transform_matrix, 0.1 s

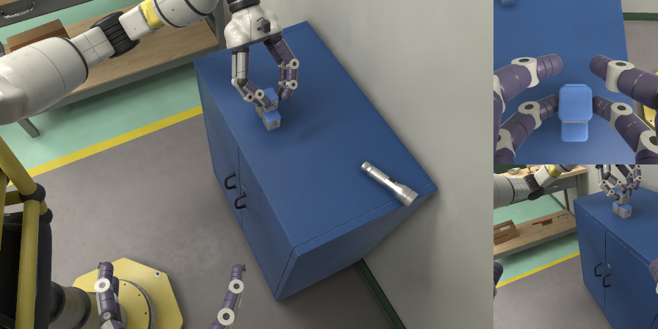R 445 -115 255, 18 96 -23, 97 -20 -10, 202, tips 29 -117 235, 29 116 235, -29 116 235, -29 -116 235. L 757 359 125, 16 -70 -70, -98 -22 0, 32, tips 29 29 234, 29 -29 235, -29 -31 235, -29 31 235. Camera 552 -269 951, 10 46 -88, 98 -21 0
right matrix: 0.143 0.974 0.178 0.445 0.207 -0.205 0.957 -0.115 0.968 -0.100 -0.231 0.255; gripper: 0.202; thumb: 0.029 -0.117 0.235; index: 0.029 0.116 0.235; middle: -0.029 0.116 0.235; ring: -0.029 -0.116 0.235
left matrix: 0.153 -0.976 0.156 0.757 -0.678 -0.219 -0.702 0.359 0.719 0.002 -0.695 0.125; gripper: 0.032; thumb: 0.029 0.029 0.234; index: 0.029 -0.029 0.235; middle: -0.029 -0.031 0.235; ring: -0.029 0.031 0.235

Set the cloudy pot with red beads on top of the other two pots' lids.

left matrix: 0.153 -0.976 0.157 0.757 -0.677 -0.219 -0.702 0.358 0.720 0.002 -0.694 0.116; index: 0.029 -0.029 0.234; middle: -0.029 -0.016 0.231; ring: -0.029 0.017 0.231
